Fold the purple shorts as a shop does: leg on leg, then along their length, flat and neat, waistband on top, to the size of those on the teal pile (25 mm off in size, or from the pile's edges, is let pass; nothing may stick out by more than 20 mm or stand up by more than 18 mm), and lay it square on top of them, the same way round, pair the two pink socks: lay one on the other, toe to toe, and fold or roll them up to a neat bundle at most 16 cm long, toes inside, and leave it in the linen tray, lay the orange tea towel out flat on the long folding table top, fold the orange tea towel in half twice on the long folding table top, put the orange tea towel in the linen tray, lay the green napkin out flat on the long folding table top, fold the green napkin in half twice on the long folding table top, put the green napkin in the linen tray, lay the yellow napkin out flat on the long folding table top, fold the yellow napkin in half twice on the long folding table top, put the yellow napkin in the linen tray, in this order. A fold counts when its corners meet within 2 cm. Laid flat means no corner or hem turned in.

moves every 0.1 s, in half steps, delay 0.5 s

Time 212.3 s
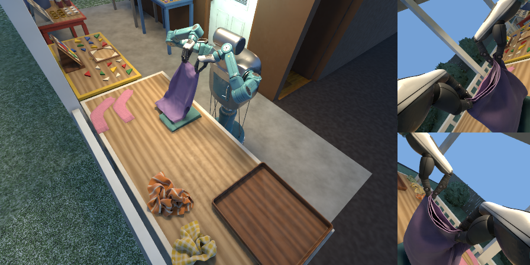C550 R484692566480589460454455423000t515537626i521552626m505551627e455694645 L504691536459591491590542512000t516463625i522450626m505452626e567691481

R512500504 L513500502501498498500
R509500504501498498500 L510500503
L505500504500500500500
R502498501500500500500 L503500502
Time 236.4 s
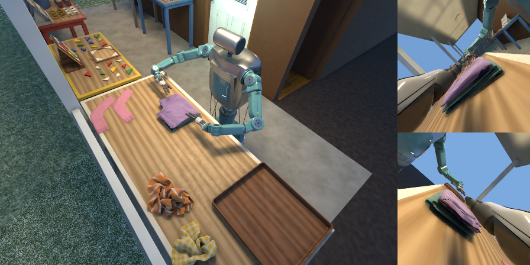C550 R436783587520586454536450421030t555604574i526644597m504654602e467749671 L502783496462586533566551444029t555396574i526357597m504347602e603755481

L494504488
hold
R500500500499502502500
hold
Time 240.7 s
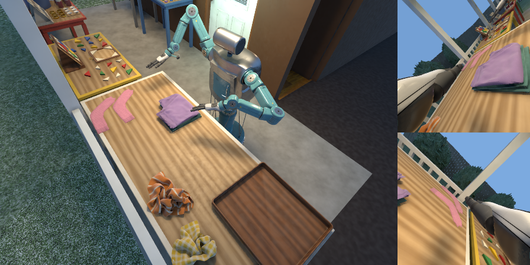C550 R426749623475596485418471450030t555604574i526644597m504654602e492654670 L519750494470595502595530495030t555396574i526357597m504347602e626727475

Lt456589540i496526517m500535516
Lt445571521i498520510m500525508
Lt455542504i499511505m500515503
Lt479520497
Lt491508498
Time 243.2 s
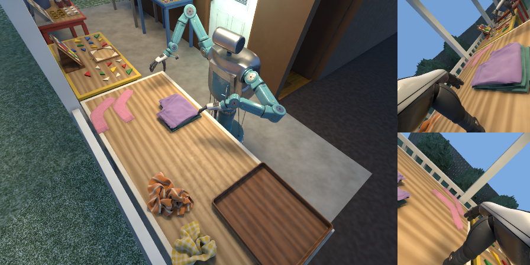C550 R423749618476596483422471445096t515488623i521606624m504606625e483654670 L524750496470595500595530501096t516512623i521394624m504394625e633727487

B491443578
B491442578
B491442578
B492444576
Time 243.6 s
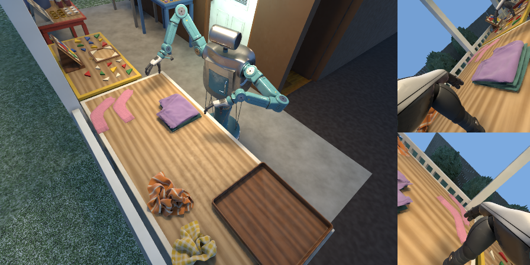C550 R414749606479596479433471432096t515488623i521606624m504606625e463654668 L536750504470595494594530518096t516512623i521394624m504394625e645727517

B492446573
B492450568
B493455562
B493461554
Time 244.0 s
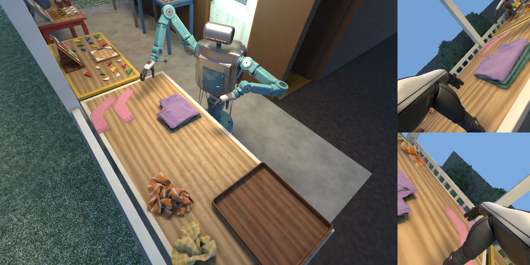C550 R406749588485596475451471418096t515488623i521606624m504606625e439654659 L548750518472595487587531540096t516512623i521394624m504394625e651727556

B494467545
B495474536
B496482526
B498490514
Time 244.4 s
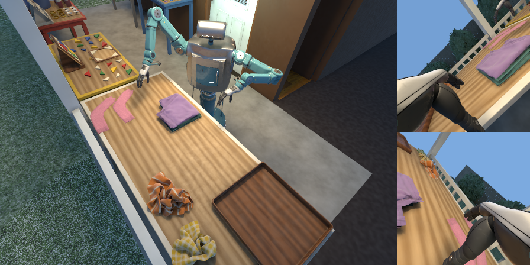C550 R402749570490596472470471409096t515488623i521606624m504606625e420654647 L556750532476595482576530557096t516512623i521394624m504394625e649727590

hold
hold
hold
hold
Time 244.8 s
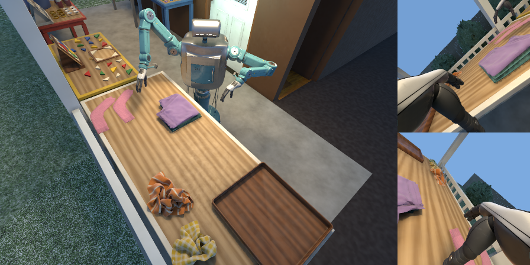C550 R402749559494596471482471406096t515488623i521606624m504606625e411654639 L560750542478595479568530567096t516512623i521394624m504394625e645727609

hold
hold
hold
hold
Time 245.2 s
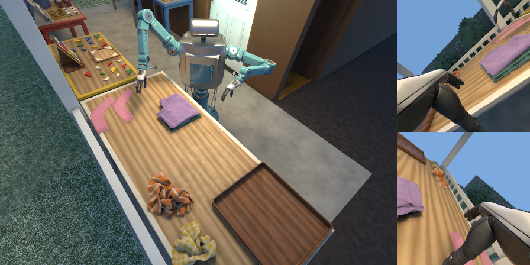C550 R403749558494596471483471406096t515488623i521606624m504606625e410654639 L561750542479595479567530568096t516512623i521394624m504394625e645727610

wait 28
R496498499
R478492499499502502500
R453482499496504502500
R424472505495508504500
R396466512496510505500e467526563
R375468523496512505500
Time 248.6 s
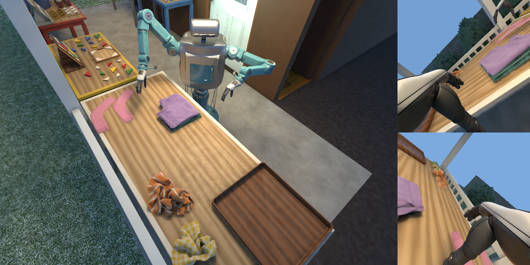C550 R402749558495596471483471406096t515488623i521606624m504606625e410654639 L560750543479595478567530568096t516512623i521394624m504394625e645727610

R363476539498514503500
R356492554502516501500
R362510564507514500500
R374528570510512497500
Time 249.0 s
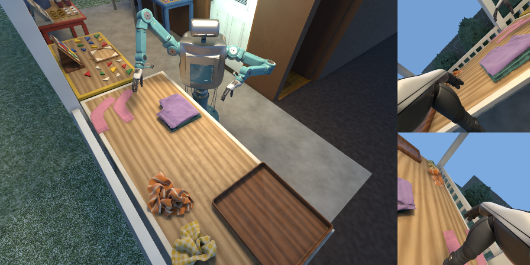C550 R390745558491595469480468407096t515488623i521606624m504606625e406658648 L560750543479595478567530568096t516512623i521394624m504394625e645727610

R391544571512510494500
R411554565515508494500
R431558555516504492500
R451554545513502492500
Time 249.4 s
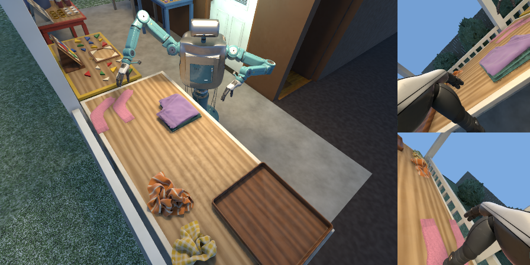C550 R362741567487594470472467410096t515488623i521606624m504606625e396671663 L560750543479595478567530568096t516512623i521394624m504394625e645727610

R468544533512502494500
R480528520e491522498
R491514508504500498500
hold
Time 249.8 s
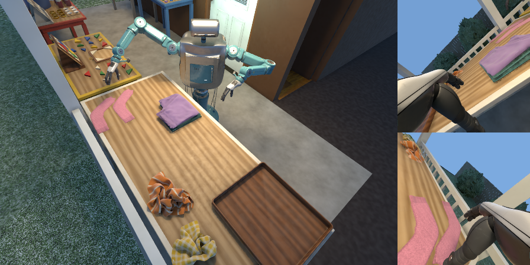C550 R340751582490597479465477409096t515488623i521606624m504606625e389687670 L560750543479595478567530568096t516512623i521394624m504394625e645727610

hold
hold
hold
hold
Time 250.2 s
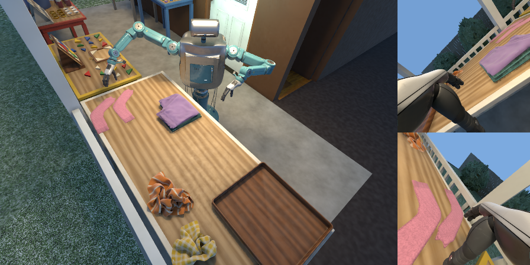C550 R334759588494599486464485408096t515488623i521606624m504606625e387692670 L560750543479595478567530568096t516512623i521394624m504394625e645727610

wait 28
R496512492503502500500t500511502i500490502m500494501
R492528481t500517502i500484502m500489501
R487546470506502499500t500516501i500485501m500488500
R484556468507504498500t500512500i500489500m500489500
R486560469508506496500t500511500i500489500m500489500
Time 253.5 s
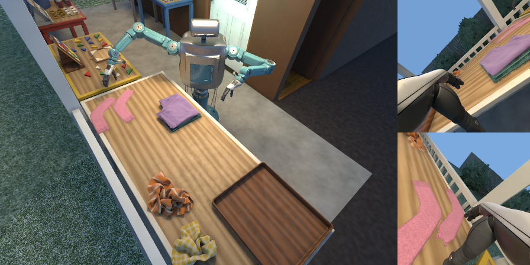C550 R334759588495599486464485408096t515488623i521606624m504606625e387692670 L560750543479595478567530568096t516512623i521394624m504394625e645727610

R489560472510504497500t500514500i500489500m500488500
R491564478508502499500i500489500m500488500
R492566484506502499500t500503500i500495500m500488500
R491554488504502498500t500502500i500495500m500495500
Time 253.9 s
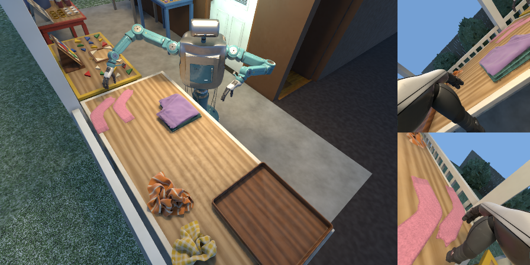C550 R332766584495599489462488408073t515505625i521590626m504594626e384697663 L560750543479595478567530568096t516512623i521394624m504394625e645727610

R493538492t500498500i500499500m500500499
R497518498t500508499i500493499m500498499
R500506500t500501500i500499500
Rt500506499i500495499
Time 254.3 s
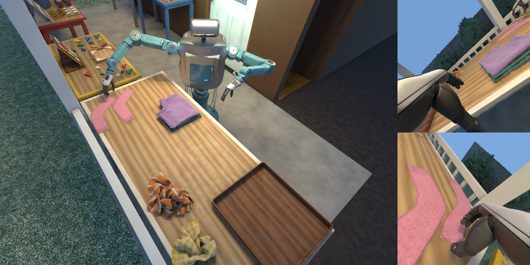C550 R330779579498600495460495409045t515518624i521577626m505580626e381706654 L560750543479595478567530568096t516512623i521394624m504394625e645727610

Rt500499500i500502500
hold
R498502499
R500508497
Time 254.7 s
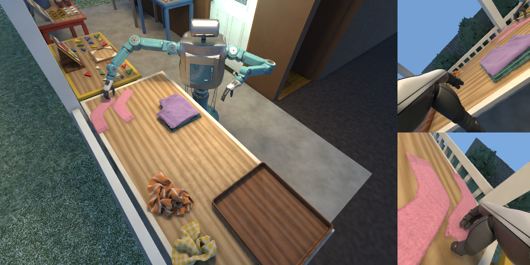C550 R329786578499600497459496409038t515521624i521572625m505575625e380709652 L560750543479595478567530568096t516512623i521394624m504394625e645727610

R502512497t500499500
R502512497503500500500
R502512497
R500512497
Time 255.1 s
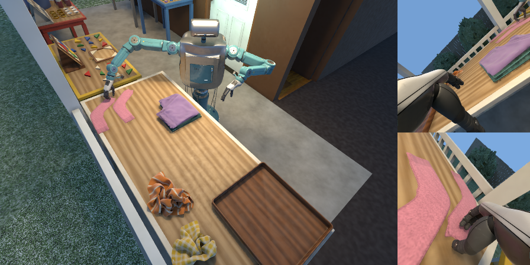C550 R329786578498600497459496409037t515521624i521573625m505574625e380709652 L560750543479595478567530568096t516512623i521394624m504394625e645727610

R500512500500498500500
R500500500500500500500m499500501
hold
hold
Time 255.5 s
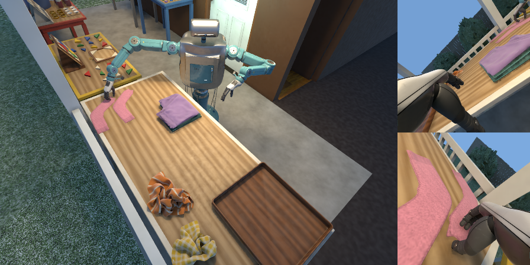C550 R329788577499600498459497409038t515521624i521573625m505574625e380711651 L560750543479595478567530568096t516512623i521394624m504394625e645727610

Ri501500500
hold
Rm500499500
R500502503
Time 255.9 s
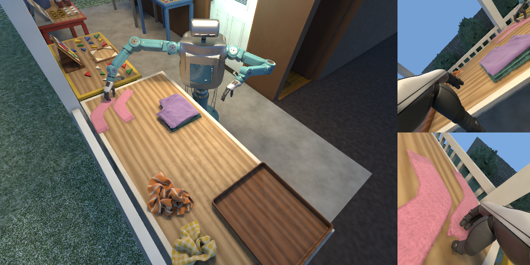C550 R329788577498600498459497409038t515520624i521573625m504574625e380711651 L560750543479595479567530568096t516512623i521394624m504394625e645727610

R500504503i500501501
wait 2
Rm501500500
R500506500
hold
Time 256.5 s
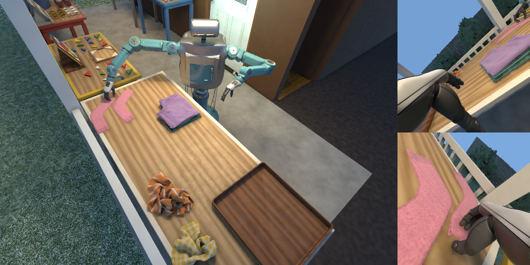C550 R329788577498600498459497409038t515520624i522573625m504573625e380711651 L560750543479595478567530568096t516512623i521394624m504394625e645727610

Ri499501500
hold
Rt500501501i500496500m500497500
Rt500504501i500494500m499495500
Rt500505500i500493500m499495500
Rt500506500i500493500m500495500
R501506498t500507500i500493500m500495500
R501504498t500506500i500493500m500495500
Rt500506499i500492499m500495500
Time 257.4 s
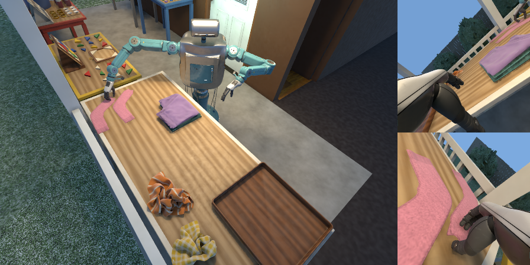C550 R329788577498600497459497409036t515521625i521572626m505572625e380711651 L561750543479595478567530568096t516512623i521394624m504394625e645727610

Rt500506499i500492499m500495500
R500506500t500505500i500493500m500495500
Rt500504500i500494500m500495500
Rt500504500i500494499m500495500
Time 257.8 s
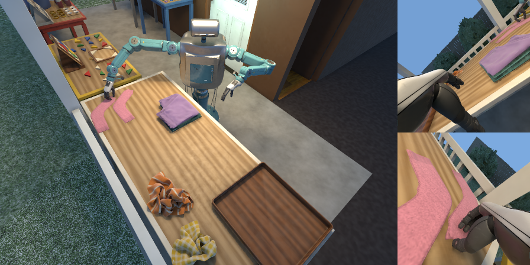C550 R329788577498600498459497409024t515526625i521563626m504565625e380711651 L561750543479595478567530568096t516512623i521394624m504394625e645727610

Rt500505500i500493499m500495500
Rt500505500i500494499m500495500
Rt500505500m500495500
Rt500506500m500495500
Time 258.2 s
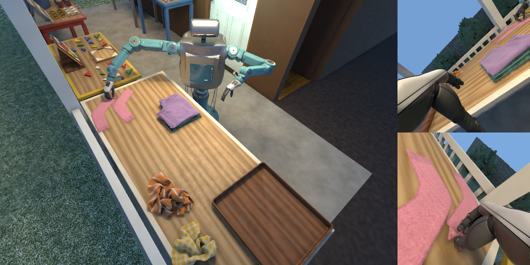C550 R329788577498600497459497409010t515532624i521555626m504559625e380711651 L561750543479595478567530568096t516512623i521394624m504394625e645727610

Rt500502499i500498499m500495500
Rt500507498i499495498m500498499
Rt501516495i498490496m500496498
Rt502523492i498487494m501495497
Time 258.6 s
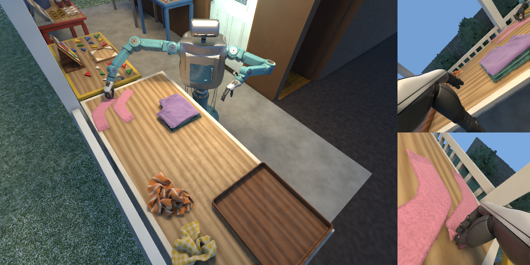C550 R329788577498600497459497409000t516536625i521550626m504553625e380711651 L561750543479595478567530568096t516512623i521394624m504394625e645727610

Rt502525491i498486494m501494497
hold
R500506500
hold
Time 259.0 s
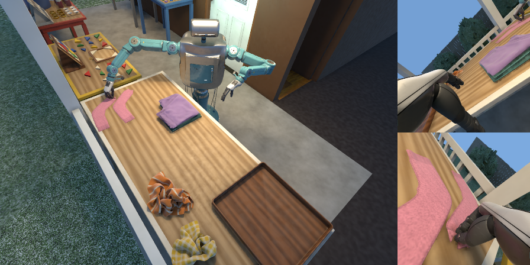C550 R329788577498600498459497409000t515537625i520548625m504548625e380711651 L561750543479595478567530568096t516512623i521394624m504394625e645727610

hold
R499484494497498500500
R498464489494496501500
R495438484493494502500
R496422479490492503500
R495414474488492503500
R497414468488492503500
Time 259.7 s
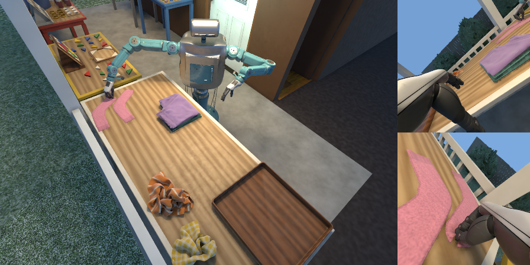C550 R329787577498600497460497409000t515538625i523546624m505549625e380711651 L560750543479595478567530568096t516512623i521394624m504394625e645727610

R497416465486492505500
R499416462486492505500
R501418456485492504500
R503420452485492504500
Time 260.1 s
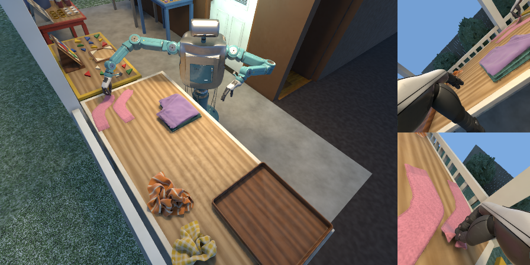C550 R328772572497599490464490407000t515538625i523546624m505549625e380707653 L560750543479595478567530568096t516512623i521394624m504394625e645727610

R505422454485490504500
R505420454486490505500
R510420457486492505500
R515422461485492504500
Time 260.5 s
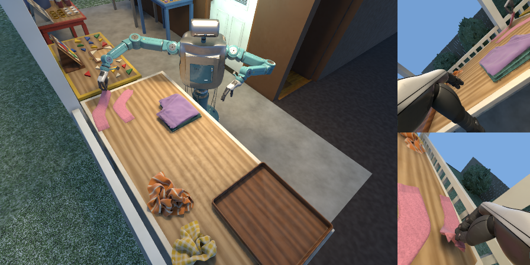C550 R328754564494598480470480407000t515538625i523546624m505549625e380707652 L560750543479595478567530568096t516512623i521394624m504394625e645727610

R518420463485492504500
R519422464488492503500
R521422466489492502500
R521422466487494500500
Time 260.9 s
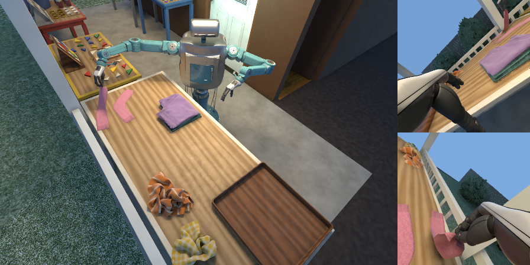C550 R329738554493595470477470408000t515539625i523546624m505549625e380712646 L560750543479595478567530568096t516512623i521394624m504394625e645727610

R524424465486494502500
R525424464488492503500
R525422464488492503500
R525420464488492503500
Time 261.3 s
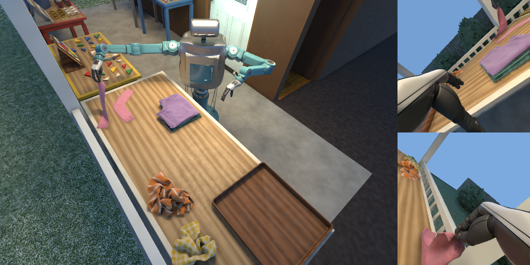C550 R333721546493592461483461410000t515539625i523546624m505549625e380716636 L560750543479595478567530568096t516512623i521394624m504394625e645727610

R525420464488494503500
R525420464489494502500
R523436470490494500500
R518454479492496501500
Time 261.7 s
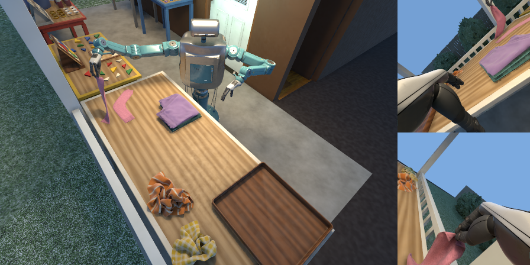C550 R338705539495588452489452413000t515539625i523546624m505549625e383714625 L560750543479595478567530568096t516512623i521394624m504394625e645727610

R507478490
R502492497
hold
hold
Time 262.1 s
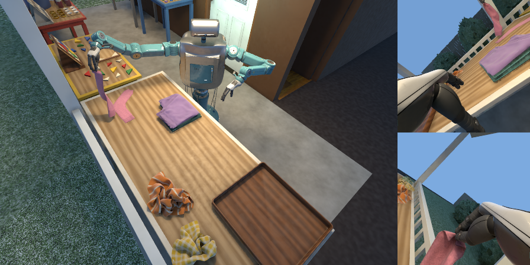C550 R344689531497584445493445417000t515539625i523546624m505549625e387704615 L561750543479595478567530568096t516512623i521394624m504394625e645727610

hold
hold
hold
hold
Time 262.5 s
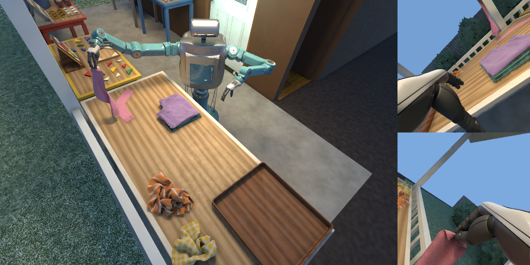C550 R345686530496583444494444418000t515539625i523546624m505549625e388703613 L560750543479595478567530568096t516512623i521394624m504394625e645727610

hold
hold
hold
hold
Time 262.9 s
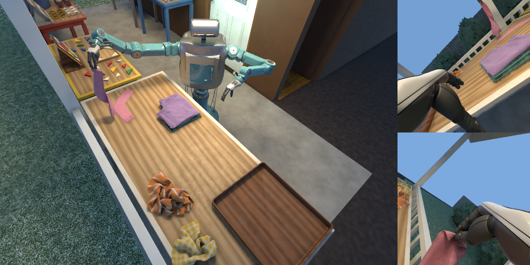C550 R345686530496583444494444418000t515539625i523546624m505549625e388703613 L560750543479595478567530568096t516512623i521394624m504394625e645727610

hold
hold
hold
hold
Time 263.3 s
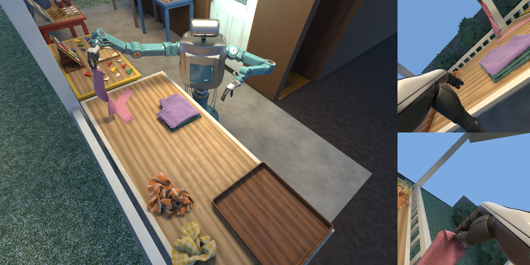C550 R345686530496583444494444418000t515539625i523546624m505549625e388703613 L560750543479595478567530568096t516512623i521394624m504394625e645727610

hold
hold
hold
hold
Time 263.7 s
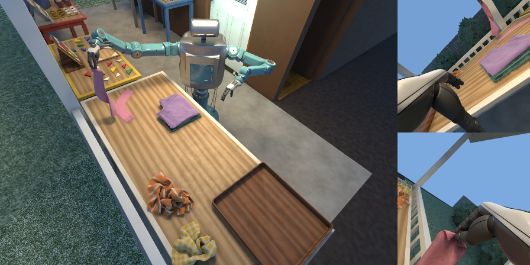C550 R345686530496583444494444418000t515539625i523546624m505549625e388703613 L560750543479595478567530568096t516512623i521394624m504394625e645727610

hold
hold
hold
hold
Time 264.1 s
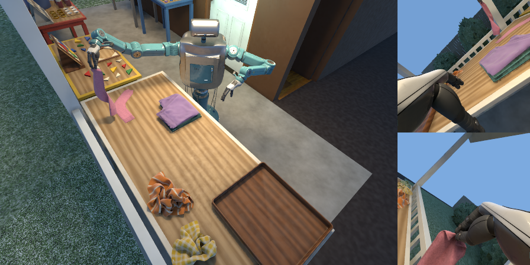C550 R345686530496583444494444418000t515539625i523546624m505549625e388703613 L560750543479595478567530568096t516512623i521394624m504394625e645727610

hold
hold
hold
R510504493498498499500
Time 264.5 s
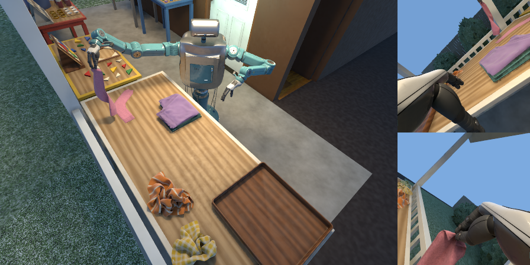C550 R345686530496583444494444418000t515539625i523546624m505549625e388703613 L560750543479595478567530568096t516512623i521394624m504394625e645727610

R521506486497494500500
R531510476494492501500
R537514471493490500500
R541516466493490500500
R541514466493490500500e500522497
R541514463493490500500
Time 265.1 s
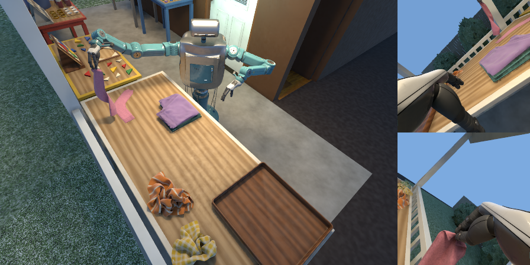C550 R347687529497582443495443418000t515539625i523546624m505549625e388705613 L560750543479595478567530568096t516512623i521394624m504394625e645727610

R537516465493490500500
R532514471493492500500
R522508481496494499500
R510504493
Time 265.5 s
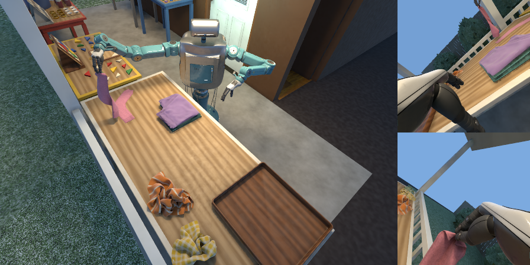C550 R355689522501579439501439421000t515539625i523546624m505549625e388710612 L560750543479595478567530568096t516512623i521394624m504394625e645727610

R504500498
hold
R500500500
hold
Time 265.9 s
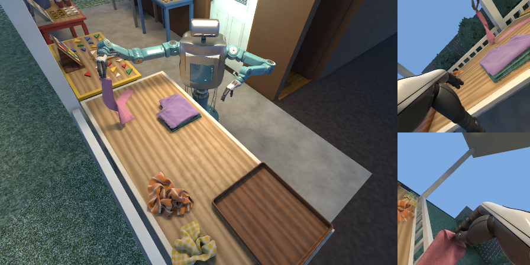C550 R362692515504576436505436424000t515539625i523546624m505549625e389714611 L560750543479595479567530568096t516512623i521394624m504394625e645727610

R500502500
R502512501
R504524505502500501500
R506534509504500501500
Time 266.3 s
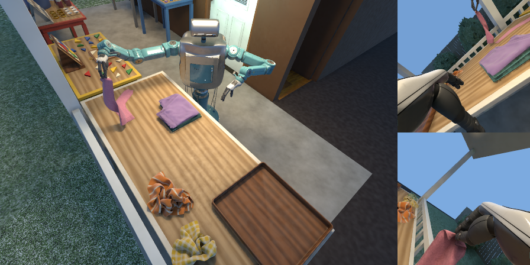C550 R362692515505576436505436424000t515539625i523546624m505549625e389714610 L560750543479595478567530568096t516512623i521394624m504394625e645727610

R508540513506500502500
R508538523507500500500
R503532535507500500500
R498524546510500500500
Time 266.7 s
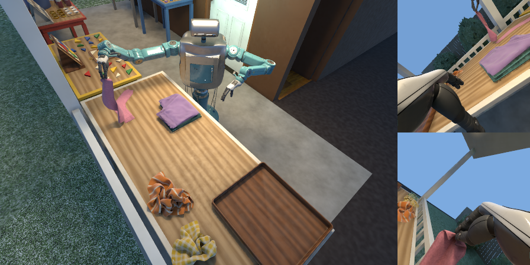C550 R363695516505577436506436423000t515539625i523546624m505549625e388716612 L560750543479595478567530568096t516512623i521394624m504394625e645727610

R494524551510498500500
R494526551510500500500
R497530550510500500500e481490571
R498532546508502499500
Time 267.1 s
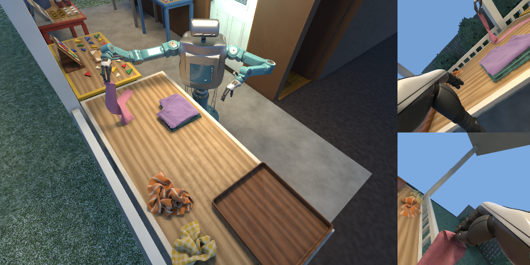C550 R364702520504580440506440421000t515539625i523546624m505549625e385721619 L560750543479595479567530568096t516512623i521394624m504394625e645727610

R496534542508502499500
R498532539507502500500
R501532538509502502500e503406582
R501534538509502502500
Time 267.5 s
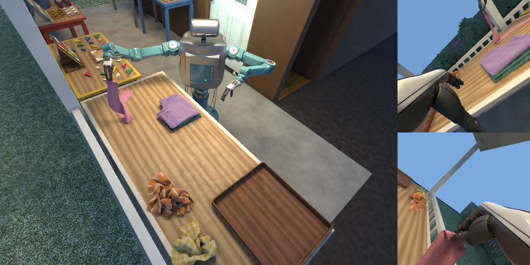C550 R363708531503584445506445417000t515539625i523546624m505549625e381720632 L560750543479595478567530568096t516512623i521394624m504394625e645727610

R498534539508504499500
R497538540508504499500
R497540540508502499500
R498540539508502499500
